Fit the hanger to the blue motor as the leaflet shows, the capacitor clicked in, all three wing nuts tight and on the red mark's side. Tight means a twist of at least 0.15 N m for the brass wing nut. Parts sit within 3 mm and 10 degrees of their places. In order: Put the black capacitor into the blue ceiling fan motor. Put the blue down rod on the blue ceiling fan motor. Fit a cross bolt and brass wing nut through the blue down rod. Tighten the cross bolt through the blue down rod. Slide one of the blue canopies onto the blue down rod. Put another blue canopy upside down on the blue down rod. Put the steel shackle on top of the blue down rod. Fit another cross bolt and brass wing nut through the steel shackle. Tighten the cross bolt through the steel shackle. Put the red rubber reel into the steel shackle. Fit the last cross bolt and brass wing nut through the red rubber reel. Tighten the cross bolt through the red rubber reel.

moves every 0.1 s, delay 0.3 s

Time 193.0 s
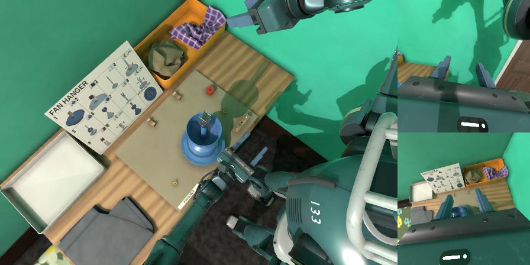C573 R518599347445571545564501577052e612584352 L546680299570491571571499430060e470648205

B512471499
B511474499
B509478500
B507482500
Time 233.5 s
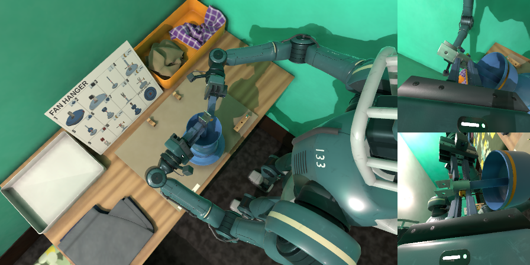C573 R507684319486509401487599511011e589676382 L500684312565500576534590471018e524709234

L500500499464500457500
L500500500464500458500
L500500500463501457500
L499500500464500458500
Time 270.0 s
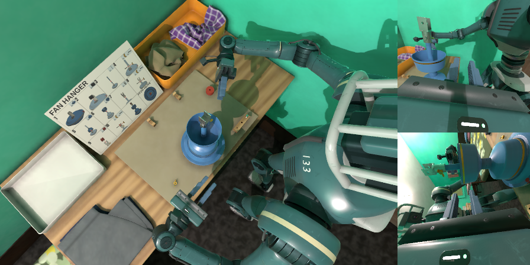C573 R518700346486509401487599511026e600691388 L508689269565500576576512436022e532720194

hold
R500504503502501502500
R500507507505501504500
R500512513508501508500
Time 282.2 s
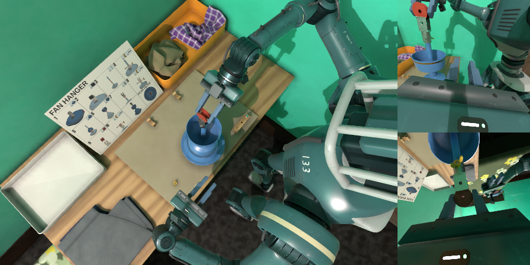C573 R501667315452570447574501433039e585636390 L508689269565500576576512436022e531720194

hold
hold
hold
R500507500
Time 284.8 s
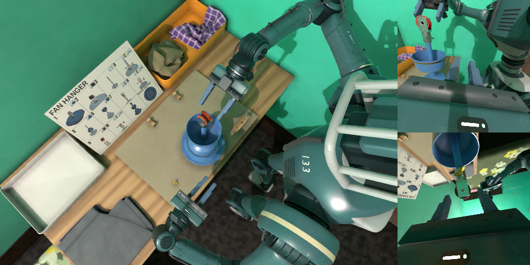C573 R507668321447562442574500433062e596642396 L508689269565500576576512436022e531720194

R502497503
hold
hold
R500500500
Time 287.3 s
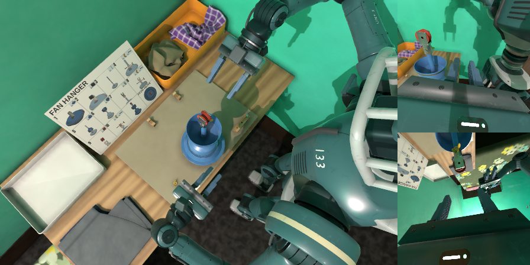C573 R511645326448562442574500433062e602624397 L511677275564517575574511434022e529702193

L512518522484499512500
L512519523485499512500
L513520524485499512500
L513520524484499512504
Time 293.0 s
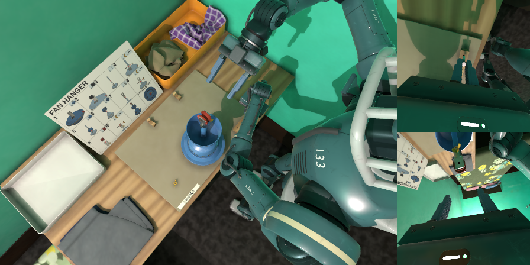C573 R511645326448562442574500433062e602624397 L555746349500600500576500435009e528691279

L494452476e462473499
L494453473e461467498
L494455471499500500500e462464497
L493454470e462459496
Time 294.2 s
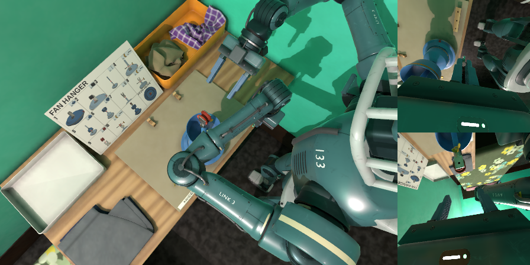C573 R511645326448562442574500433062e602624397 L548692318500600500576501435009e490651272

L499493495
L499496498e498491497
Le499492498
L500499500
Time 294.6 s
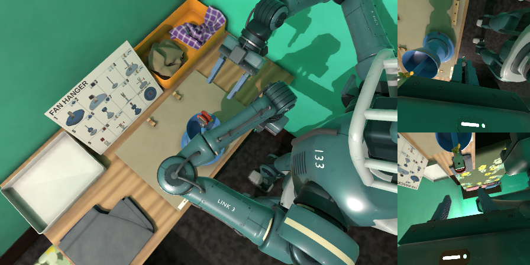C573 R511645326448562442574500433062e602624397 L546682310500600500576500435009e486638267

hold
hold
hold
B499503502
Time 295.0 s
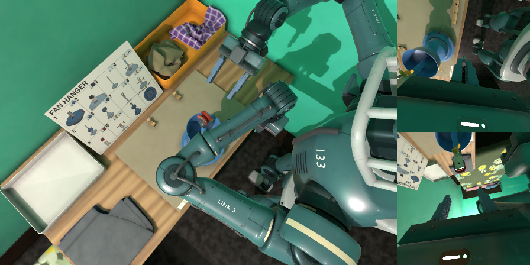C573 R511645326448563442574500433062e602624397 L546681309500600499576500435009e485635266

B499508506
B498514511
B497520516
B496525520
B496529523
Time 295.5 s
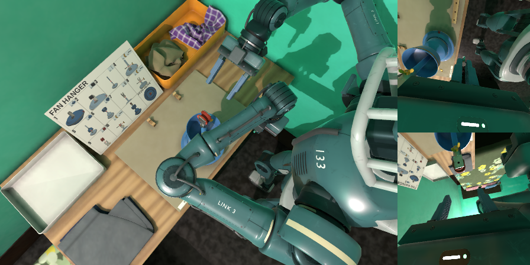C573 R510645325448562442575500433062e601624396 L545681309500600499576500435009e485635264

B495532525
B495535527
B494537529
B494537530
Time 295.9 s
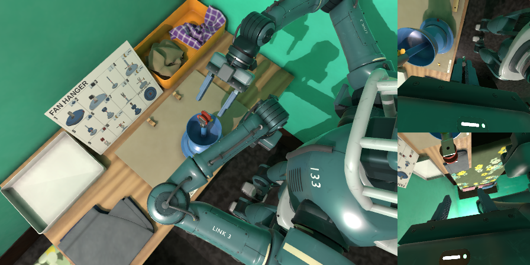C573 R503645311451562439578500438062e589624387 L538681296500600499580500440009e481635249

B494537529
B495536528
B495533526
B495530524
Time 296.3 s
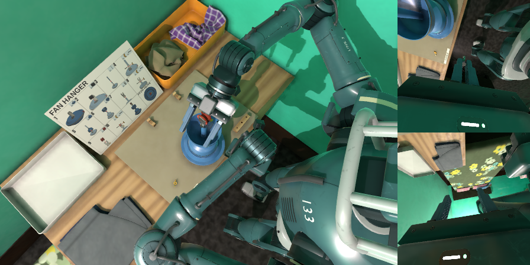C573 R493645289457563435583500444062e573624372 L529681277500600499584500446009e476635226

B496526521
B497522518
B498517513
B498511509
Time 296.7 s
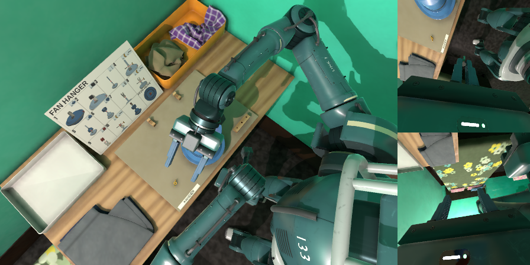C573 R486645270461563432587500450062e559624357 L523681261500600500588500452009e473635203

hold
hold
hold
hold
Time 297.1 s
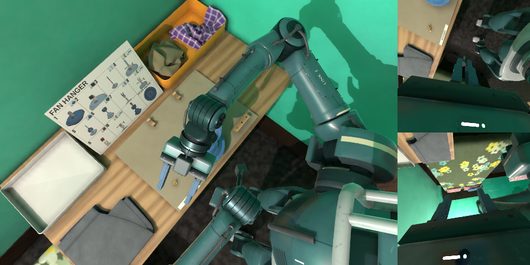C573 R482645256465563430589500455062e551624348 L520681249500600500590500457009e473635191

hold
hold
hold
hold
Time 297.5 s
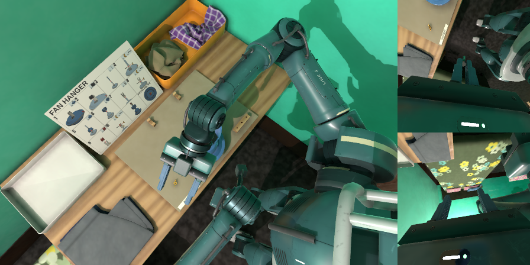C573 R482645256465562430589500455062e551624348 L520681249500600499590500457009e473635191

R496502502502500500500
R490506504505499499500
R482513507510499498500
R475520510515498497497
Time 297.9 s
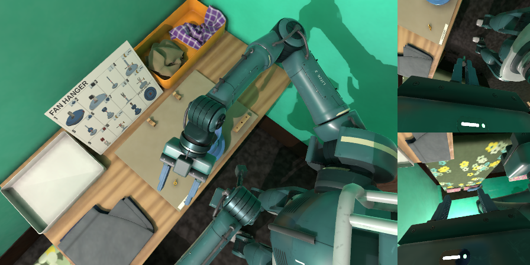C573 R482645256465563430589500455062e551624348 L520681249500600499590500457009e473635191

R474528510517498497507
R476534509518498497496
R479540508519498497500
R483543508519497497492e478496479
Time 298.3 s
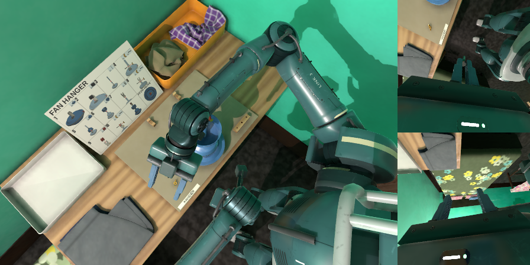C573 R475650259468572439590503457059e545622344 L520681249500600499590500457009e473635191

R487547506518497497500e479499479
R489548506518497497495e479502478
R492551505518497497500e478506476
R494552504518496497495e479509476
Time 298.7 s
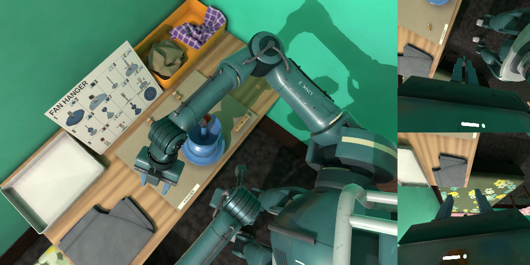C573 R466669263475589461592510463051e535621336 L520681249500600499590500457009e473635191

R497553504518496497500e479511474
R498552504518496497495e480513473
R500553503517496497500e480515470
R502552503517496497496
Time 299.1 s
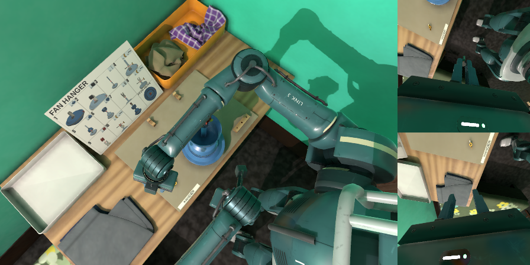C573 R463690265481597484595514471041e526623326 L520681249500600499590500457009e473635191

R504552503516496497500
R506552503516496497500
R508550503516495498500
R510550503517495498500
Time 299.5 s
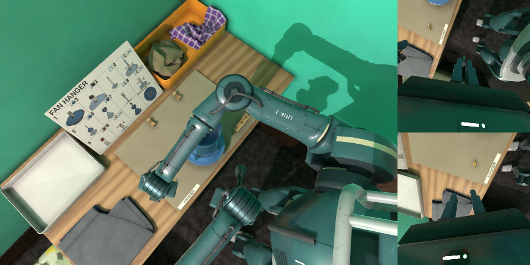C573 R463712266487599508597515481032e518629315 L520681249500600499590500457009e473635191

R512549504517496497500e494537469
R514549504517496497500e501547475
R516547504516496497500e506554477
R517543504516495497500e511552479
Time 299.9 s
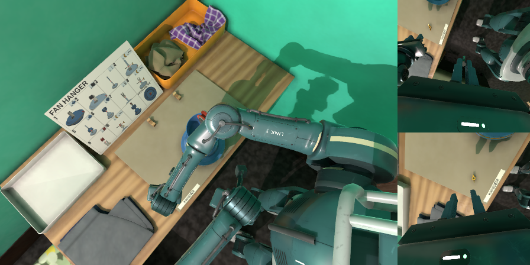C573 R466731267489595528598514490032e513641302 L520681249500600499590500457009e473635191

R513528503511492496500e510537487
R505510501505487493500e506518497
R500500501503477486500
R500500500503467480500
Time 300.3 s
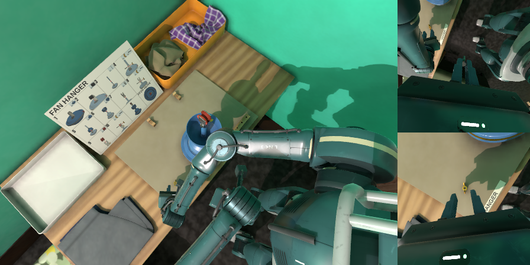C573 R473753269492586551600509500032e515662292 L520681249500600499590500457009e473635191

R500500500504460476500
R500500500504457474500
R500500500505457474500e500500499
R500500500505457474500
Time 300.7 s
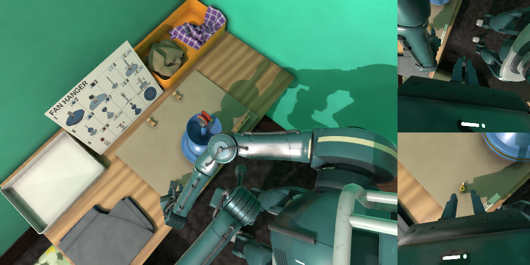C573 R474754270491585552592487537032e517666291 L520681249500600499590500457009e473635191

R500500500505457473500
R500500500505456473500e500501500
R500500499504457474500
R500500500504457474500
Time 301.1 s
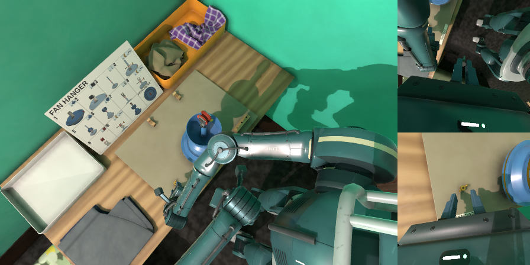C573 R474754270491585552543456579032e516665290 L520681249500600499590500457009e473635191

R500499500505457474500e500500500
R500500500505456473500
R500501500505456473500
R499500500505456473500e501501500
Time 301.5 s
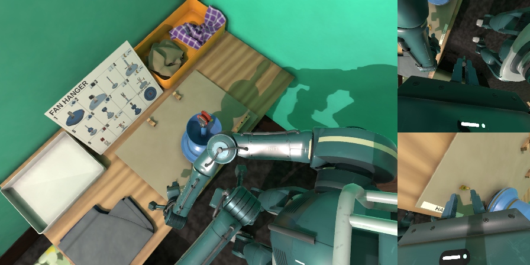C573 R474753270491585552471448580032e516664290 L520681249500600499590500457009e473635191

R500500500504457474500
R500500501504458474500
R500500500504464478500
R500500499503471483500e501503500
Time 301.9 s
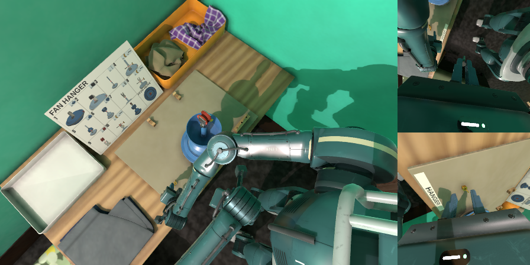C573 R474753269491585552419463546032e516665290 L520681249500600499590500457009e473635191

R500500500502480488500
R500500501502487492500
R500500500501493496500
hold
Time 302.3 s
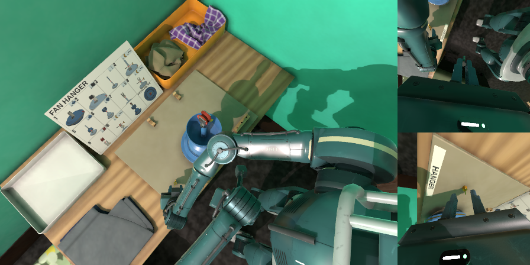C573 R474753269491585552400492497032e516665290 L520681249500600499590500457009e473635191

R500500500500499500500
hold
hold
hold
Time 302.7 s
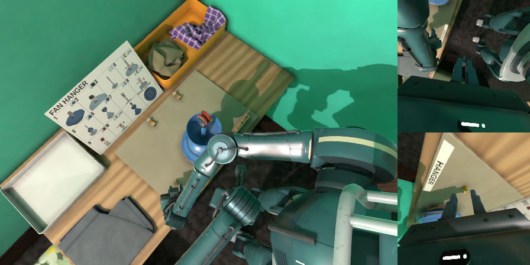C573 R474754270491585552401500484032e516665290 L520681249500600499590500457009e473635191

hold
R500502502500501500500
R499504504
R497507507500502499500
R496509510500503499500
R496512510
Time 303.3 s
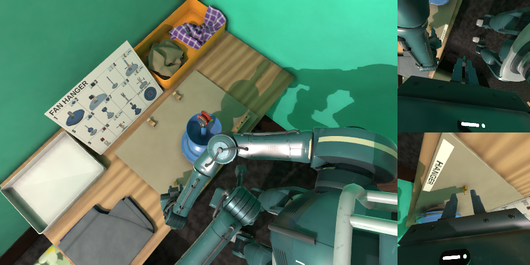C573 R474754270491585552401499484032e516665290 L520681249500600499590500457009e473635191

R497513510500501500500
R498511508
R499508505
R500505503
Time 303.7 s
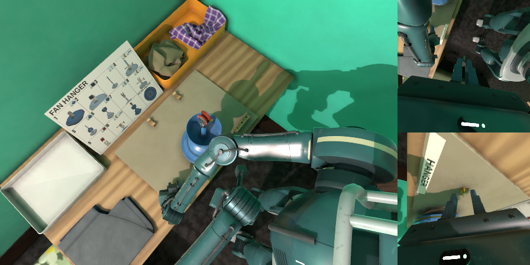C573 R472758274494585553401501487032e517668290 L520681249500600499590500457009e473635191

hold
hold
R500501501500500500468
hold
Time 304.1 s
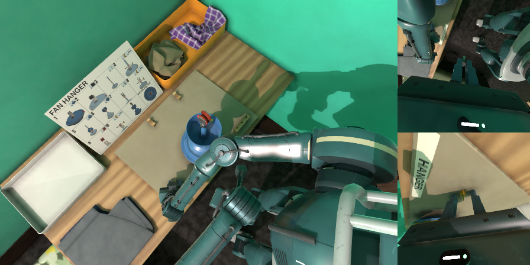C573 R472761276494585553401500487032e518670289 L520681249500600499590500457009e473635191

hold
hold
hold
hold
hold
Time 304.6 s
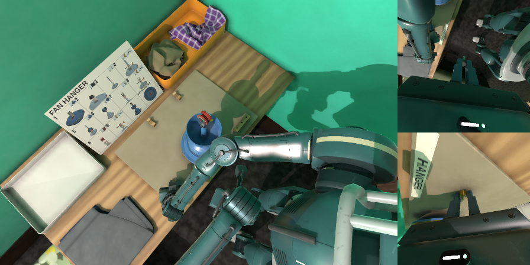C573 R472761276493585553401500487013e518670289 L520681249500600499590500457009e473635191

hold
R500497500
R500492500
R500481500499501502500
R501471501497501504500
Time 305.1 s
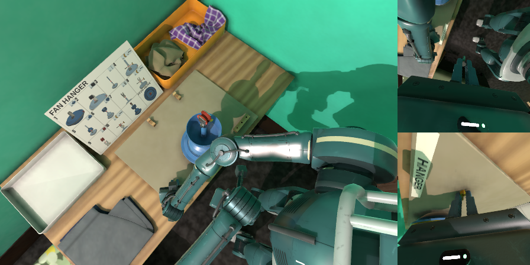C573 R472761276493585553401500487012e518670289 L520681249500600499590500457009e473635191

R501458503494501507500
R502450505491502509500
R503445506489502511500e505460548
R504445506489503511500e509460544
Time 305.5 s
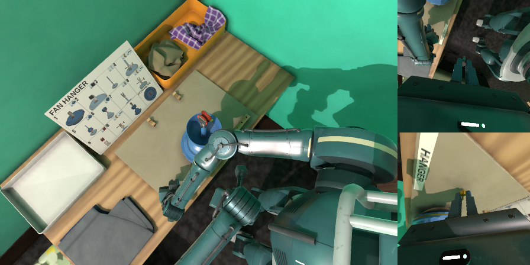C573 R472754276491586551401497488012e517665295 L520681249500600500590500457009e473635191

R505446507490503510500
R506447509490503509500
R507447510489503509500
R508447511489503509500
